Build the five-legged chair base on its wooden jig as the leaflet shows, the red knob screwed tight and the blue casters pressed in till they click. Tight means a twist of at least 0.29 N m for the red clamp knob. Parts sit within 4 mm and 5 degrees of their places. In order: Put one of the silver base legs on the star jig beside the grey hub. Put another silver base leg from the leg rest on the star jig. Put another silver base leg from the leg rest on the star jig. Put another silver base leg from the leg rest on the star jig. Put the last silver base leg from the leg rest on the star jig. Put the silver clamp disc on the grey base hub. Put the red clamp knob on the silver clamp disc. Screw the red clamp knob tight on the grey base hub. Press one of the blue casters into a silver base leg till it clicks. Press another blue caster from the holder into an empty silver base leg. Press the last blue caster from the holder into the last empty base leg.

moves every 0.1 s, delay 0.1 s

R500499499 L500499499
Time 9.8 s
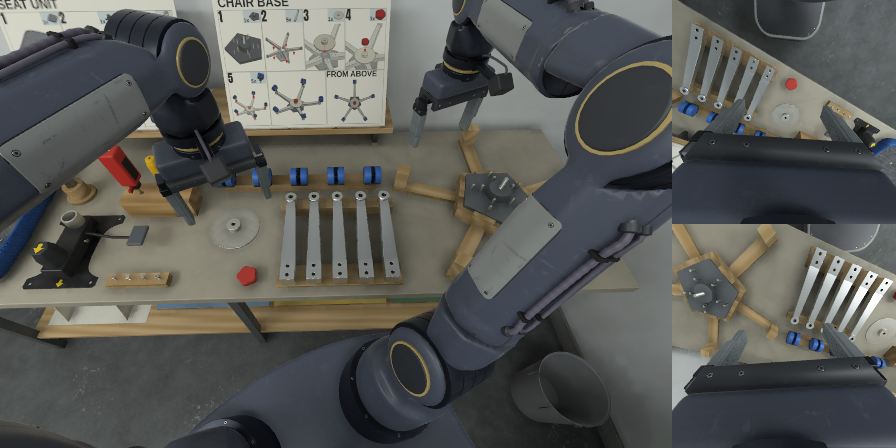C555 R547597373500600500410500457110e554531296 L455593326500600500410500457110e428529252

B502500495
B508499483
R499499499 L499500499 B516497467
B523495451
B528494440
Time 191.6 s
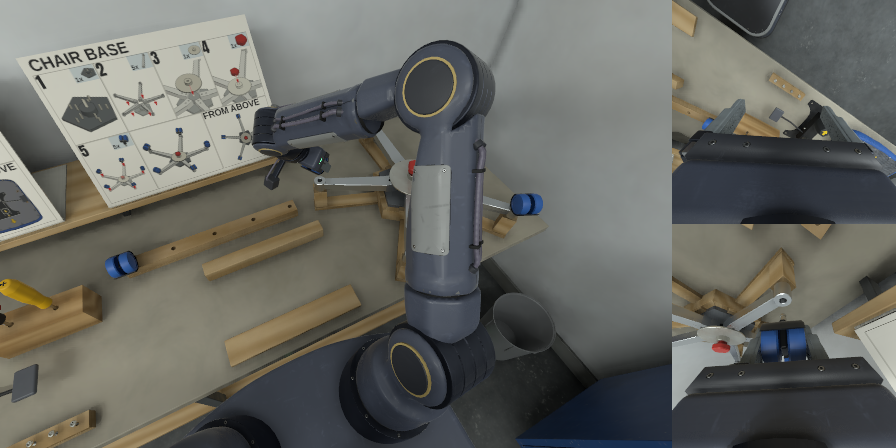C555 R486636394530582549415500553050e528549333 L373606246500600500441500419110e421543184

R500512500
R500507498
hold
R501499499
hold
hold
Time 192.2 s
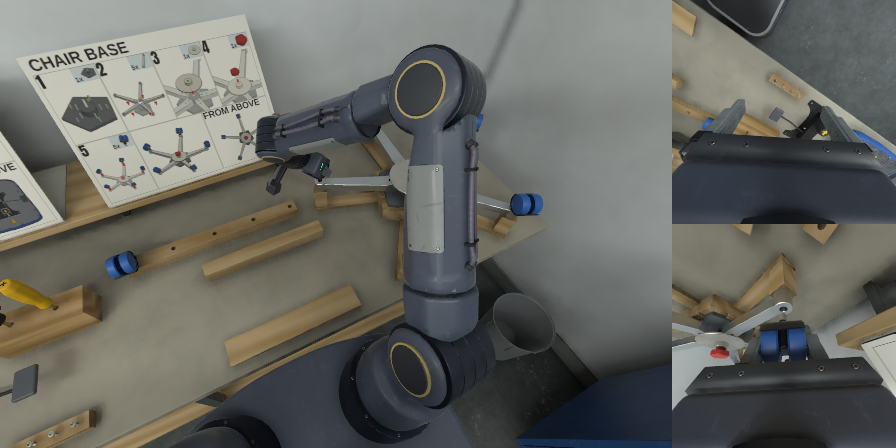C555 R486641394530582549415500553050e527551335 L373606246500600500441500419110e421543184

R499501498
R497503498
R498505498
R500505499
R501506500
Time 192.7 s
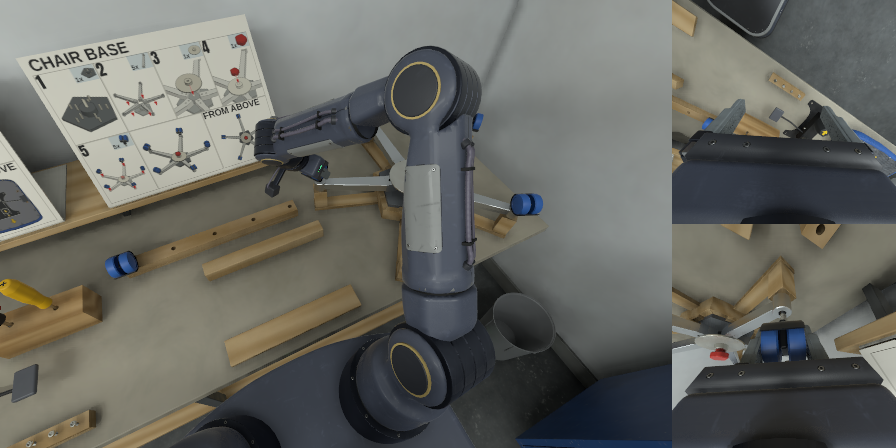C555 R485642394530582549415500553050e526551336 L373606246500600500441500419110e421543184

R501506500
R500504500
hold
hold
hold
R500504500
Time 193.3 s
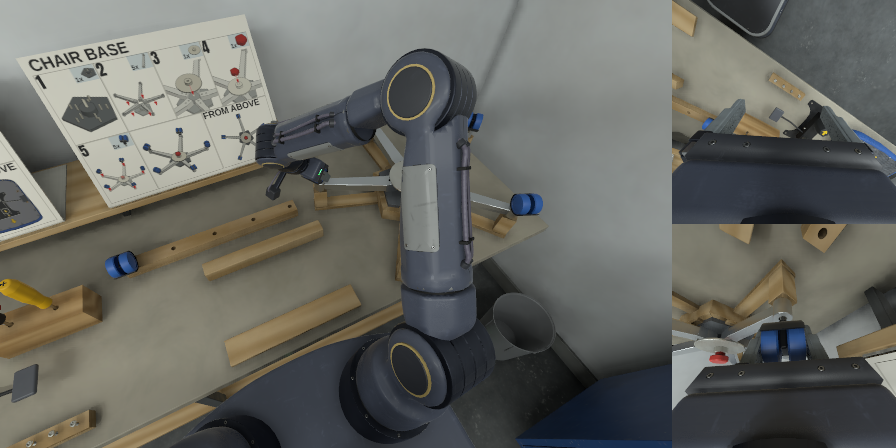C555 R485645394531582548415501553050e525552337 L373606246500600500441500419110e421543184

R500509501
R500512501
R500512501
R500512500501500501500
R501515500
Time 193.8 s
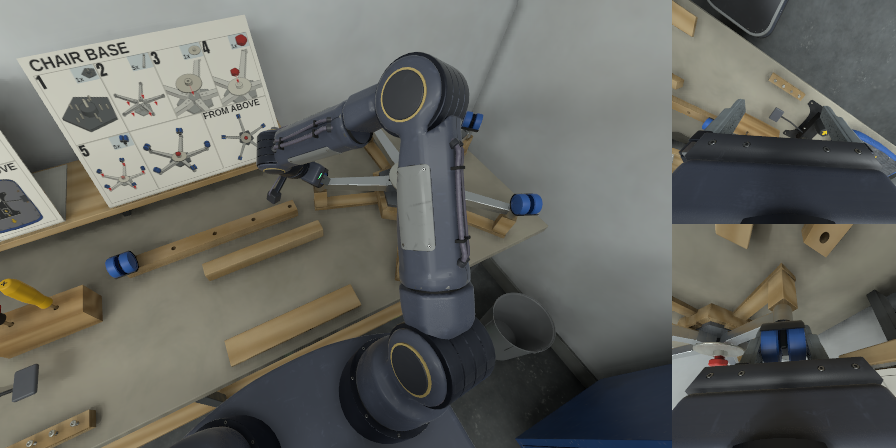C555 R485648394531581549415500553050e523554338 L373606247500600500441500419110e421543185

R500511500
R501507499
R501502500
R501497500
R500495500
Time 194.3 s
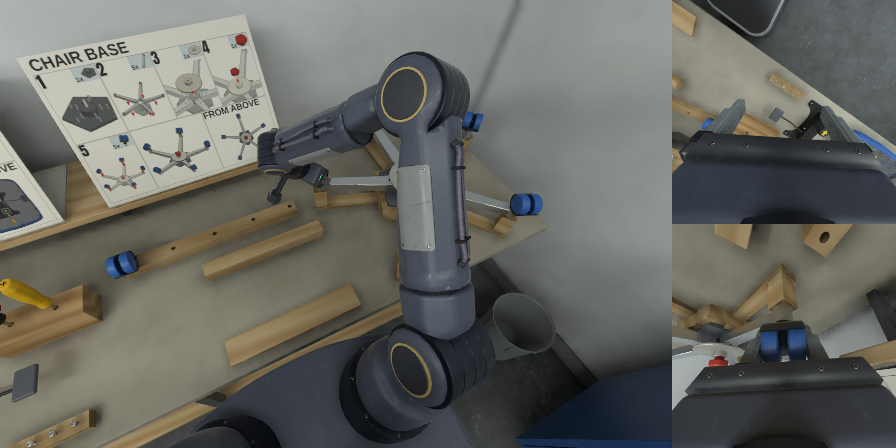C555 R485648394531581549415500553050e523553338 L373606246500600500441500419110e421543185

R500493500
hold
hold
R500495498
hold
R500496498500500500523
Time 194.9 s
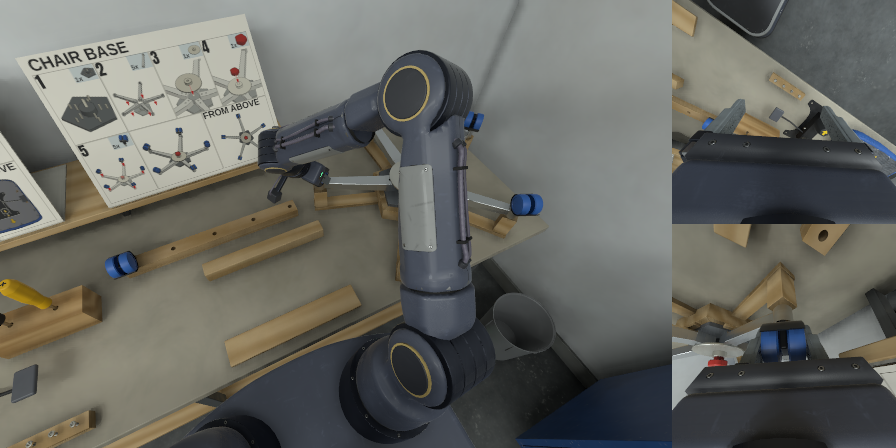C555 R485647394530582549415499553050e524553337 L373606246500600500441500419110e421543184

R500498498
R499500498
R499500498
R499498498499500500500
R498492494
R495483489e503494494
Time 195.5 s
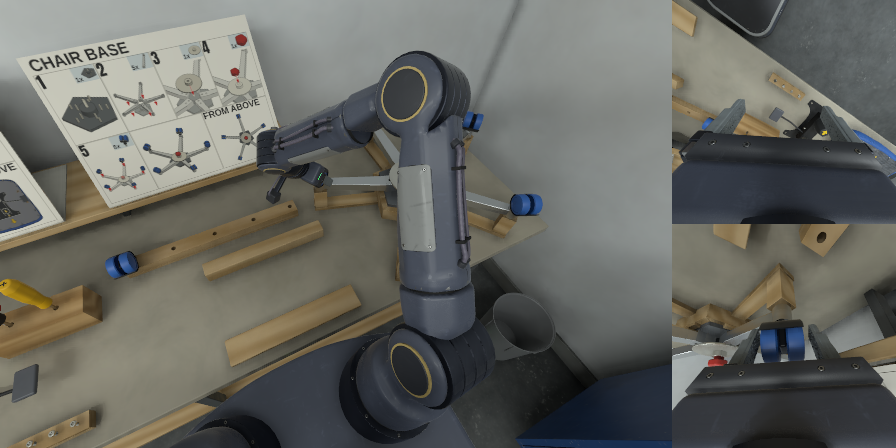C555 R484647394530582549415499553073e523553337 L373606246500600500441500419110e421543184

R491472482e504488489
R486466477500499500500e502486486
R475472474500496500500
R464483473500492500500
R451495471500488499500
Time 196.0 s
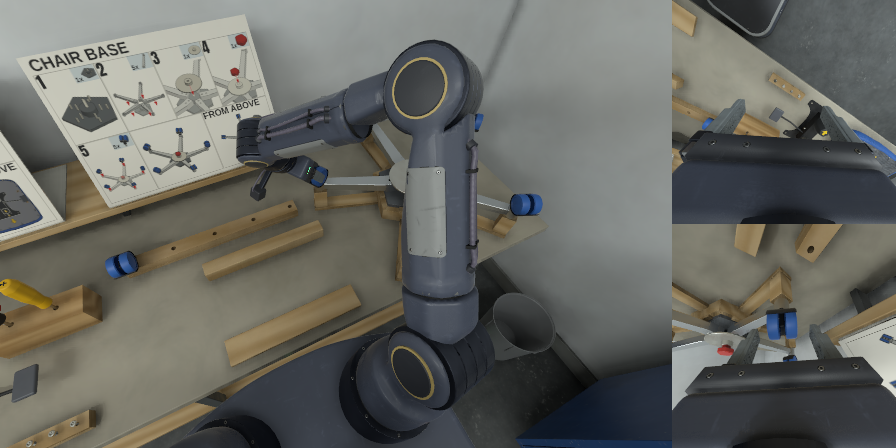C555 R477634385529582550414500551073e524548332 L373606246500600500441500419110e421543184

R444503468501485499500
R441509465501483500500e465510500
R441509464501483500500e465512499
R441508465501483500500
R440506466501483500500
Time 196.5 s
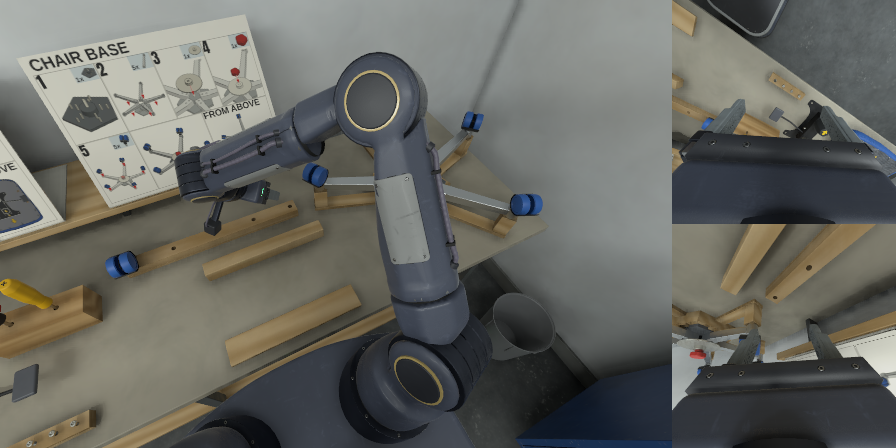C555 R449636369516581556404500527073e508551330 L373606246500600500441500419110e421543184

R439505466500483500500
R438506465500483500500e461517490
R438507464501483501500e461519488
R440507464501483501500e462520485
R438507463501482501500e462521481
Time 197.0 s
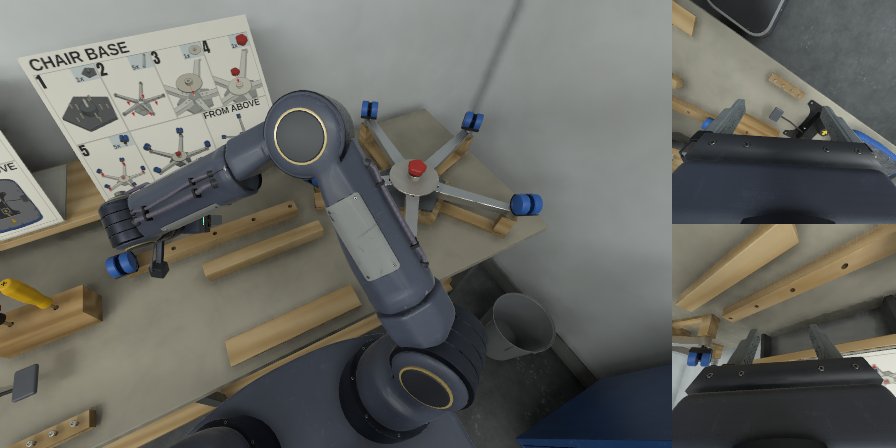C555 R417639351499580560400501498073e488558325 L373606246500600500441500419110e421543184

R437506464501482501500e462523479
R438506463501483501500e463525476
R441506465500484501500e466526475
R451508474501486501500e472526479
R462511484501489501500
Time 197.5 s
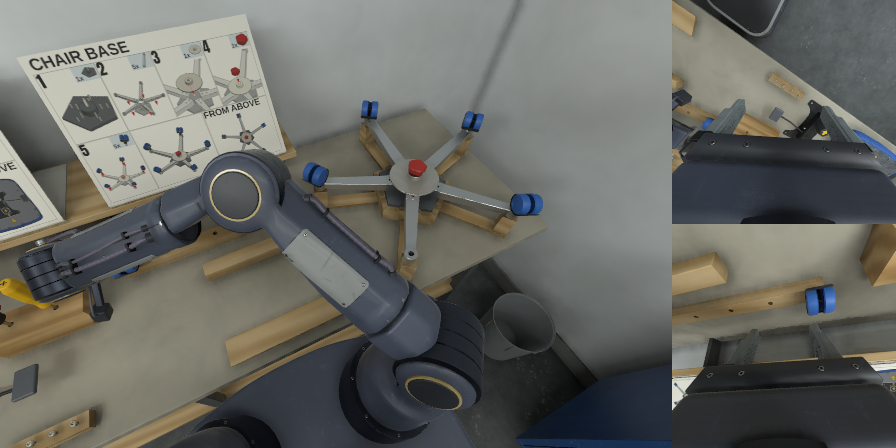C555 R385643332481580557405501468073e468571314 L373606246500600500441500419110e422543184

R474516496500493501500
R482519505500496501500
R490519510
R495517510
R499509507
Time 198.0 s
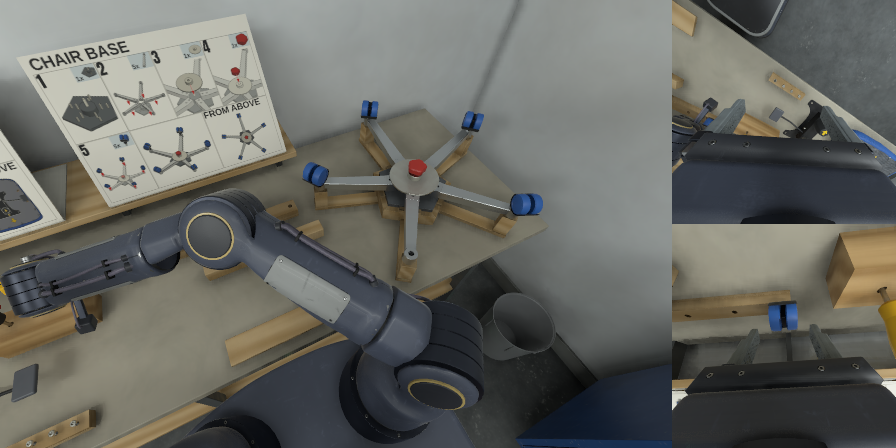C555 R371652330475579555410501457073e460582309 L373606247500600500441500419110e422543184

hold
hold
hold
R499507505
R496515510
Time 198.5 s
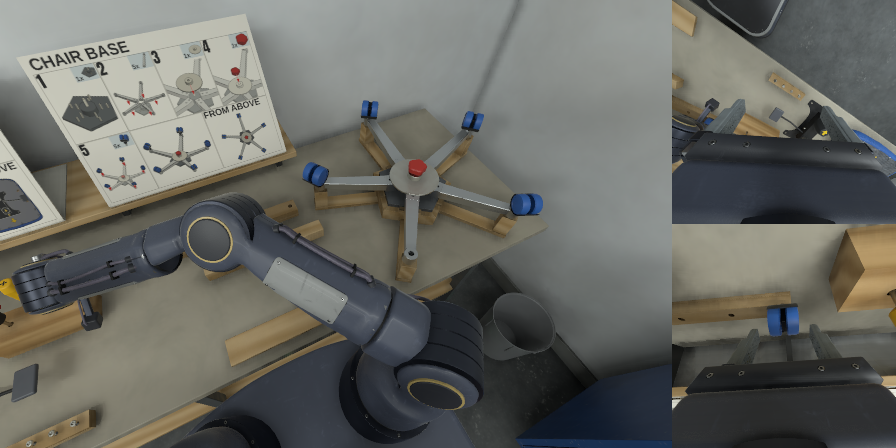C555 R370655332474579555410500457073e460584309 L373606247500600500441500419110e422543184

R495522514
R494523515
R494521513
R495517511
R498509506
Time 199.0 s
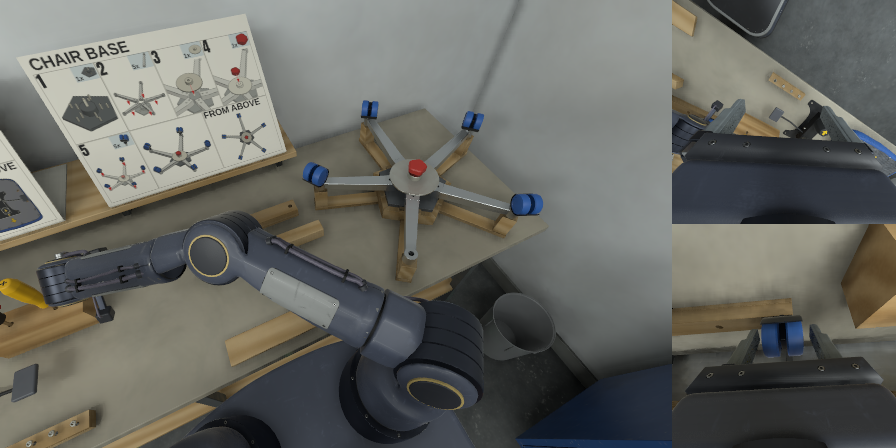C555 R367666339474579555410501457073e457594309 L373606247500600500441500419110e422543184

hold
hold
R501499500500499500460
R501499500500500500460
R501499500500500501460
hold
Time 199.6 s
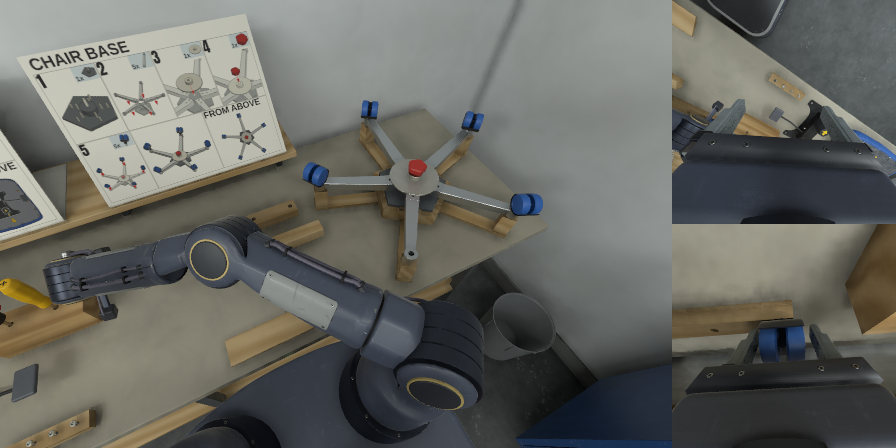C555 R366668341474579555410500457073e456597309 L373606247500600500441500419110e422543184

R502499500500500500460
R501499499500500500460
R501498499500500500490
R501493499500500500490
R501486500500500500490
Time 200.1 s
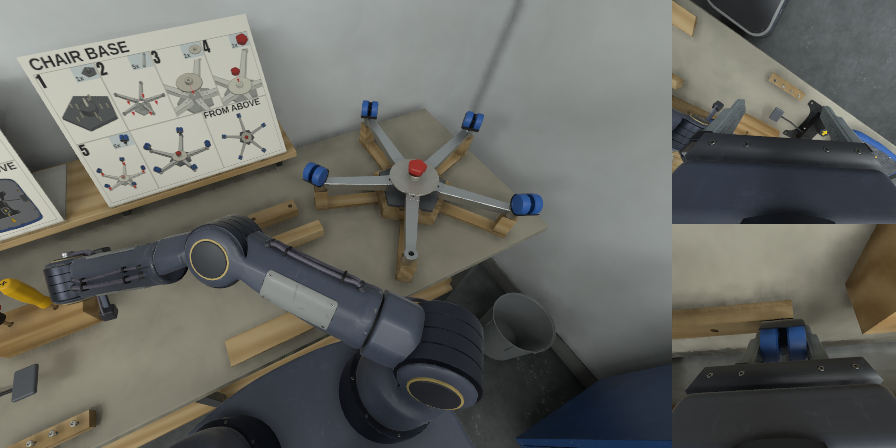C555 R366668341474579555410500457050e456597309 L373606247500600500441500419110e422543184

R501478499
R501473499
R501467500e505486502
R501463502e505486502
R502469501
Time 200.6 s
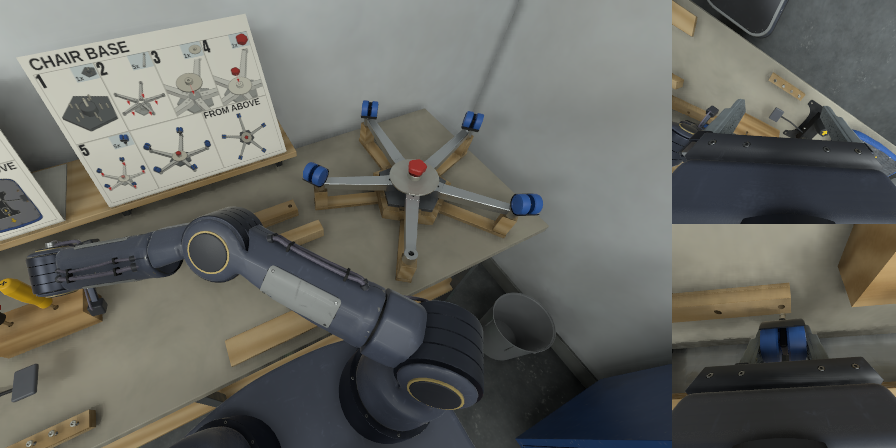C555 R366657340474579555410500457050e458591309 L373606247500600500441500419110e422543184

R502479499
R502490499
R501495500
hold
hold
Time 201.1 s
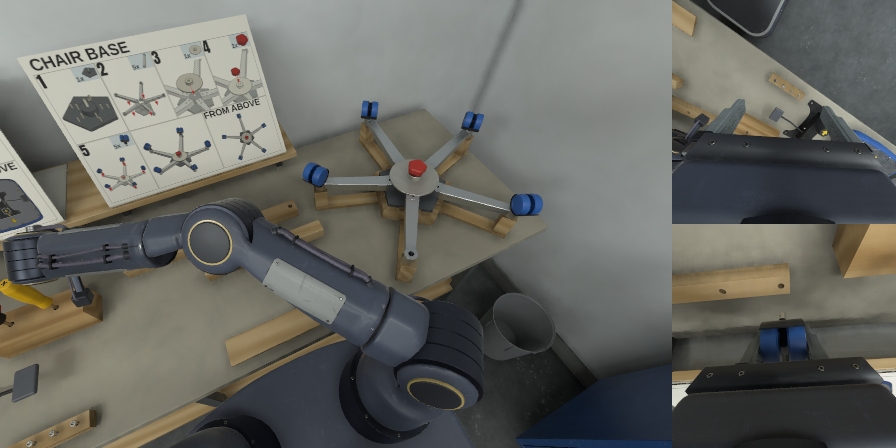C555 R366648341474579555410500457050e459587309 L373606247500600500441500419110e422543184

R510498499500497500500
R521497500500494500500
R536495502499490500500
R547496500497487499500
R559496498493483495500e554465542
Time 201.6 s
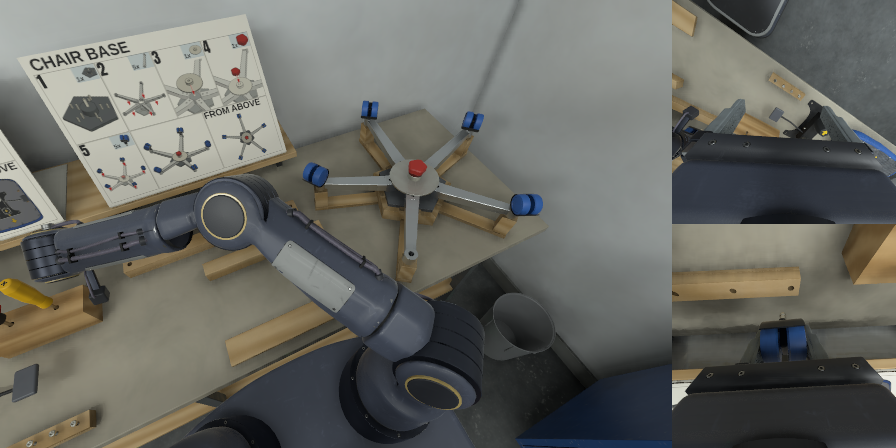C555 R373647341469579553414500450050e467578317 L374606247500600500441500419110e422543184

R567496496488481491500e560474544
R570494496489481490500e564478538
R571492496492480492500
R570491497495480495500
R569489499497479497500
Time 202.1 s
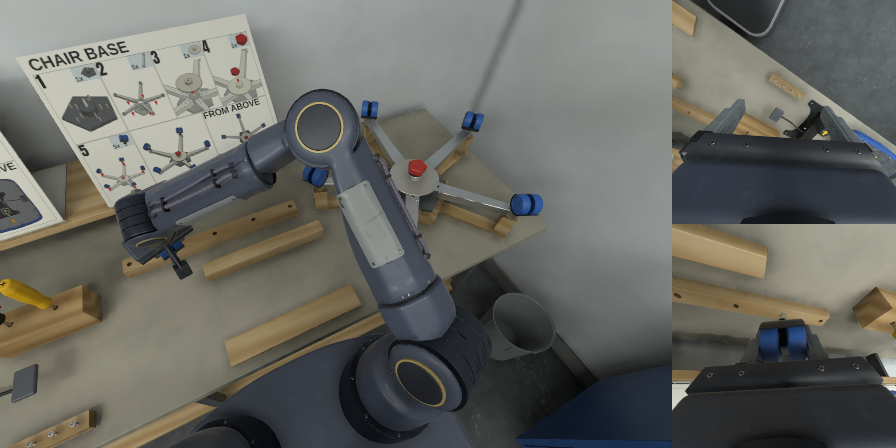C555 R406645339466589530434500425050e497562335 L373606246500600500441500419110e421543184

R567491500499480498500e570485510
R569492500500480499500e574489504
R567495499500480499500e573492498
R567495498499479499500e573495492
R567494499499479499500e574498486
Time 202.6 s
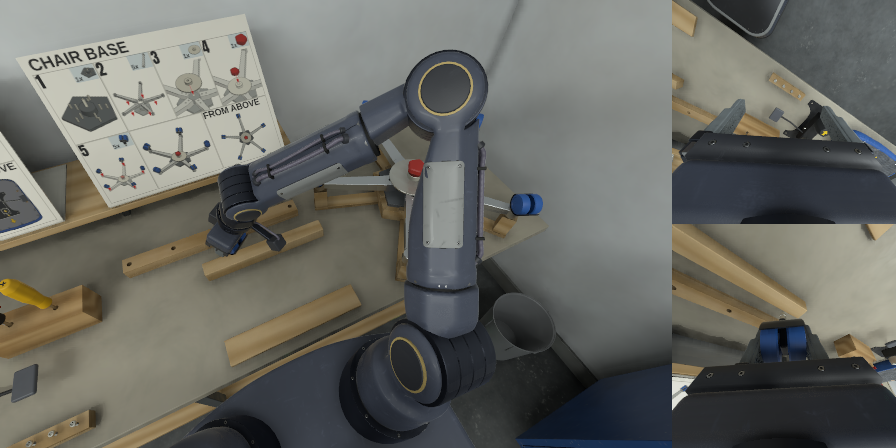C555 R441641339461591515464500407050e534554339 L373606246500600500441500419110e421543184

R568492502499480500500e575503480
R567492502500480499500e568501471
R566493501500480499500e557493460
R565494500500480499500e545487451
R566495500500480500500e534485446
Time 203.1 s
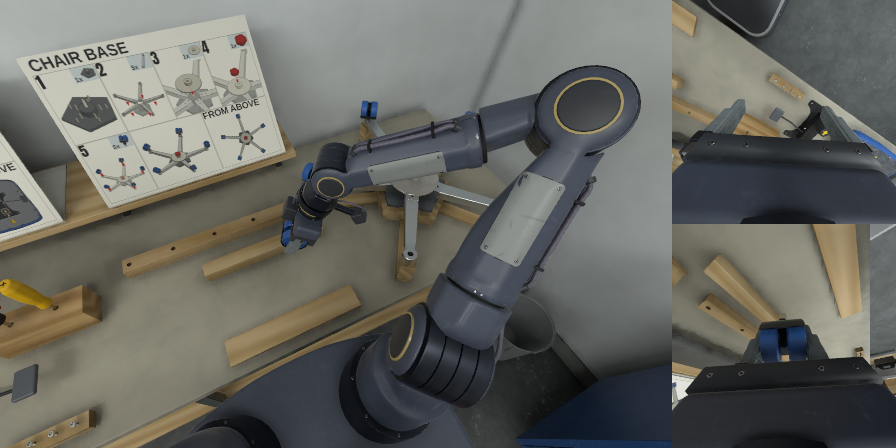C555 R475639339459591500500500400050e569553325 L373606246500600500441500419110e421543184

R567495498499480501500e525484445
R567494497499480502500e516484446
R564492498498481507500e514491456
R564491499496480512500e526509469
R563490499495481512500
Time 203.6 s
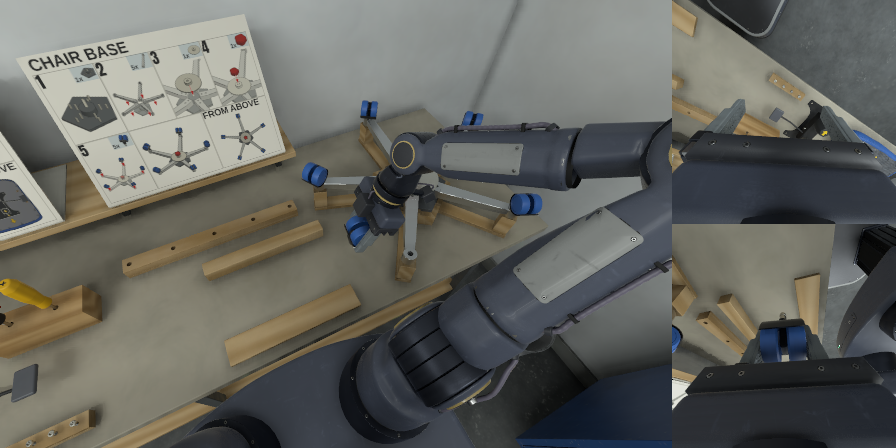C555 R509636338459590485533499406050e582546299 L373606247500600500441500419110e421543185

R564491499495481509500
R555494499497484505500
R541499499499487502500
R525505500500492500500
R514509501500495500500
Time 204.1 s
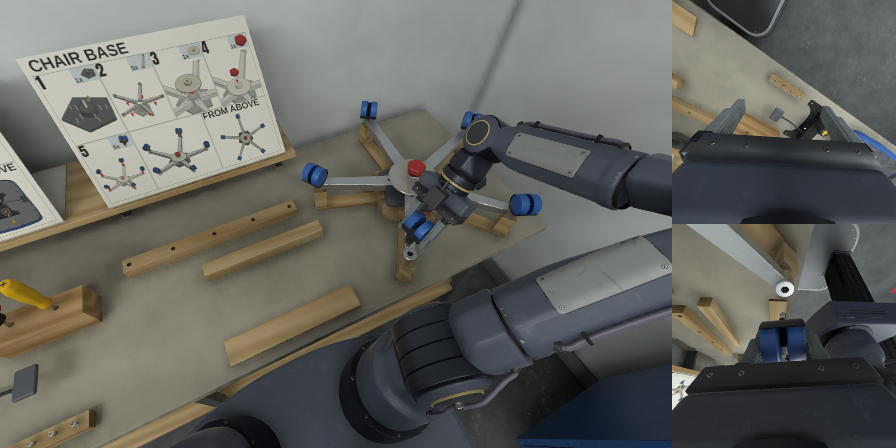C555 R537634337454582466559500419050e595556292 L373606246500600500441500419110e421543185

R505512501
R502513500
R501509499
hold
R500500500
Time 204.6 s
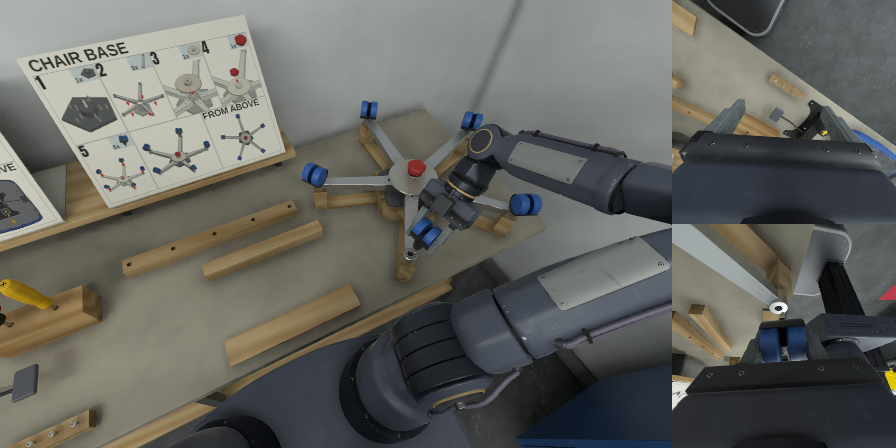C555 R541639337456582464563499422050e597560294 L373606246500600500441500419110e421543184

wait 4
R499499500
hold
hold
R499500500
R497501501
R494502502
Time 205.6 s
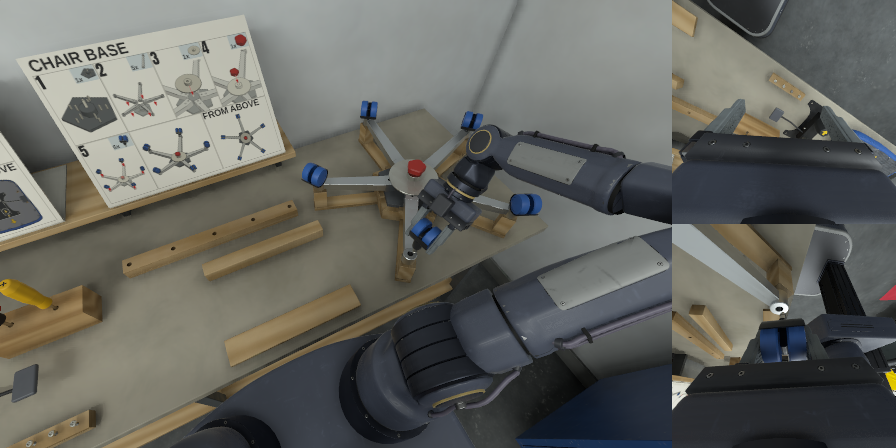C555 R541640337456582464562500422050e598560294 L373606246500600500441500419110e421543184

R495506501
R497509500
R499511500
R499510499
R499507499
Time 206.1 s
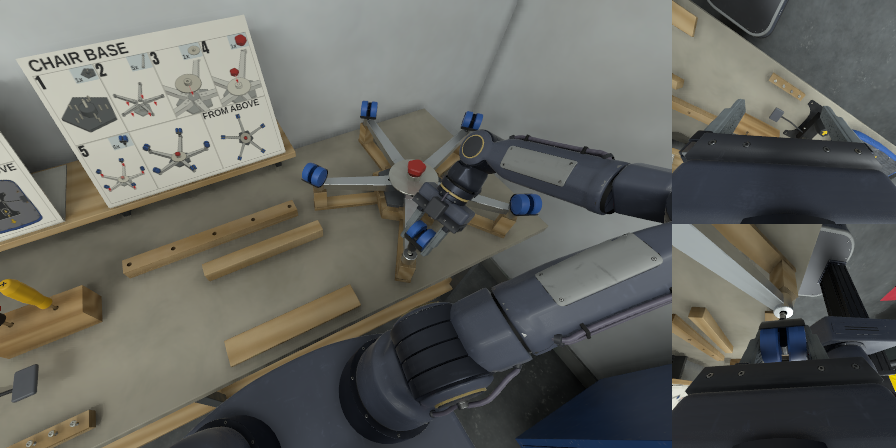C555 R539643338456582464563499422050e598562297 L373606246500600500441500419110e421543185

hold
hold
R499499500
R499500500
R499504500
R499508500
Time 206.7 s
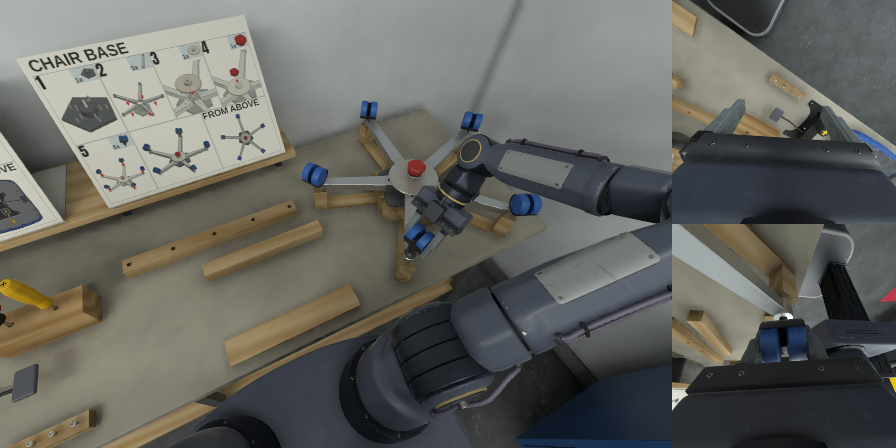C555 R539645338456582464563499422050e599563297 L373606246500600500441500419110e421543185

R499511500
R499512500
R499512500
R499515500
R499512501
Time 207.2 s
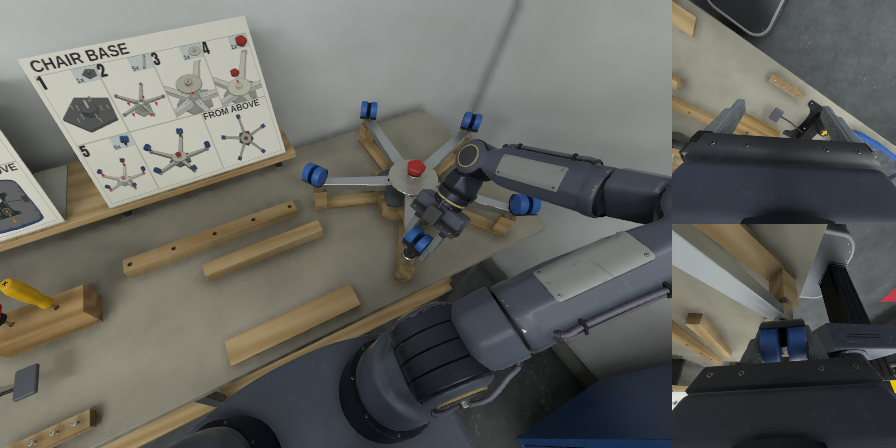C555 R539649339456582464563500422050e600565300 L373606247500600501441500419110e421543185

R499506501
R499499501
R499495501
R500493502
R500492502
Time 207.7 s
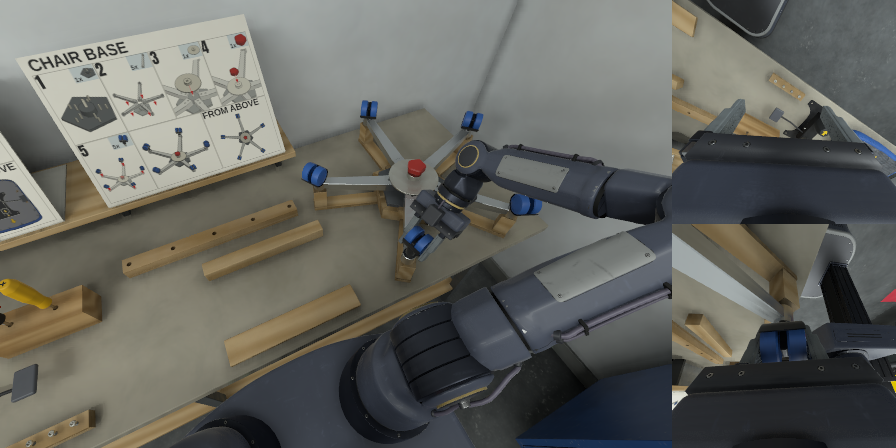C555 R539648338455582464563500422050e600565299 L373606246500600500441500419110e421543184

R500492502
hold
hold
hold
R501499501501500499523
R501501501
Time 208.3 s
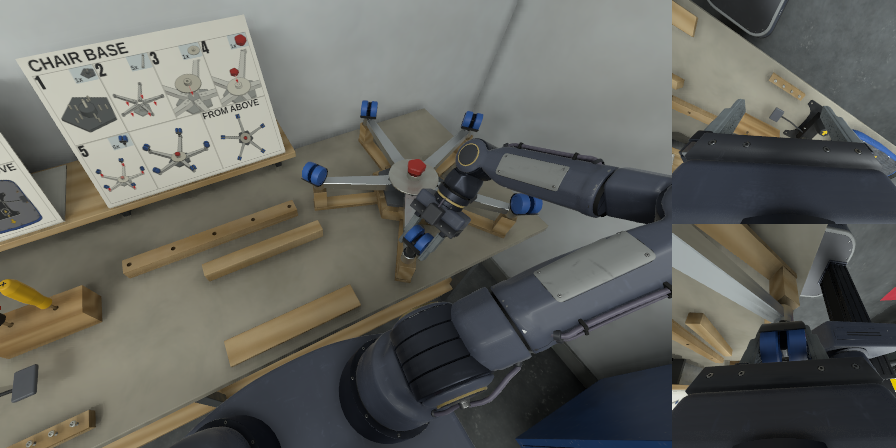C555 R539648338455582463563499422050e599565299 L373606246500600500441500419110e421543184

R501500502
R501498502
R504493502
R508484504
R513474509
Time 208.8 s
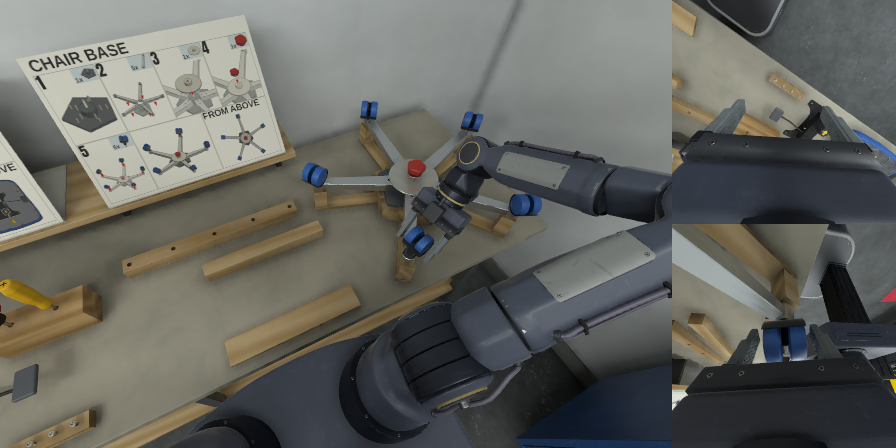C555 R540646339456582464563499422073e599565299 L373606246500600500441500419110e421543184

R515467513501500500500
R517464513502500498500
R517463512504500496500
R514464510506500492500e483477486
R512465508508500490500e479474484
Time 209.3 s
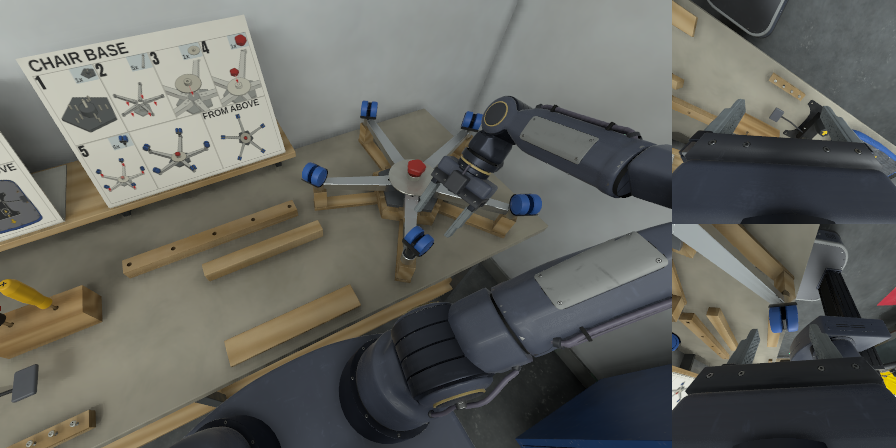C555 R548629345459586468562500422073e595556294 L373606246500600500441500419110e421543184

R509471506507500490500
R506479505505500493500
R503489503
R502496501501500499500
hold
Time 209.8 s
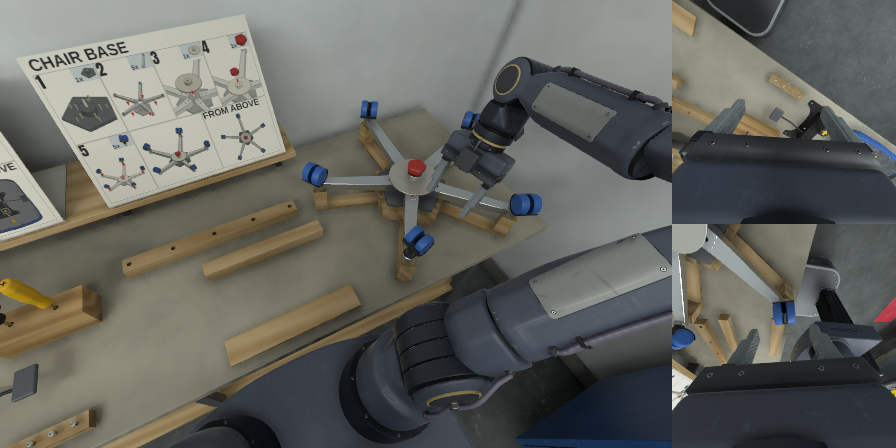C555 R552618348470593476562500422073e586546288 L373606246500600500441500419110e421543185

hold
hold
hold
hold
hold
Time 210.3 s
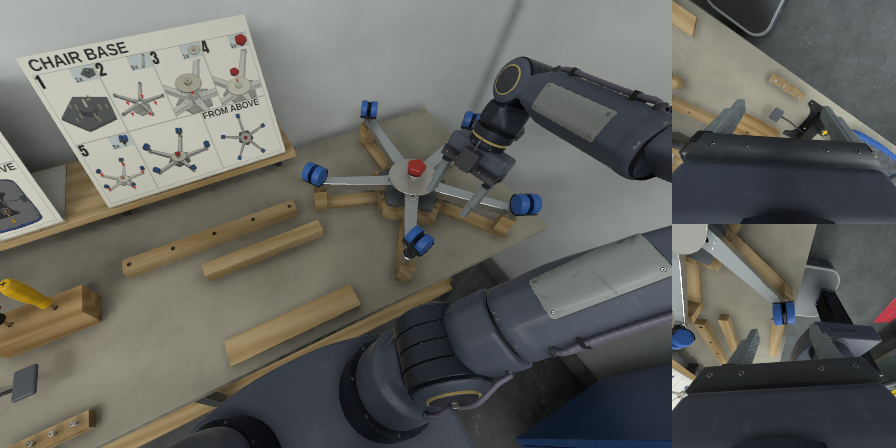C555 R552618348471593476562500422073e586546288 L373606246500600500441500419110e421543185

hold
hold
hold
hold
hold
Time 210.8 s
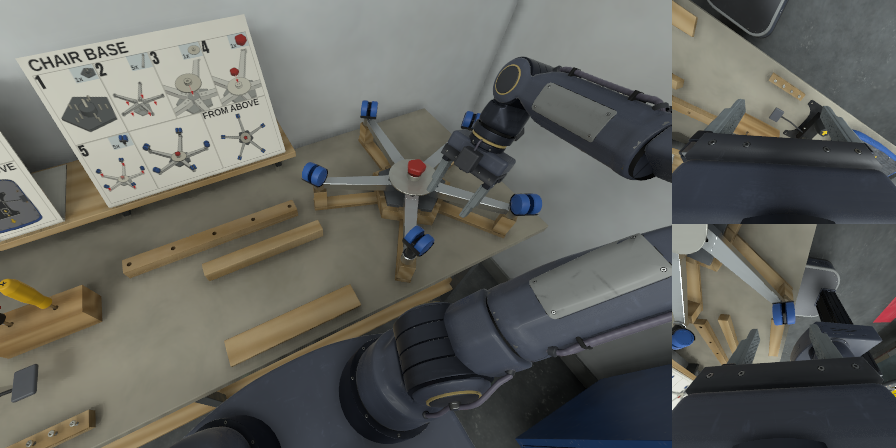C555 R552618348471593476562500422073e586546288 L373606246500600500441500419110e421543184

done
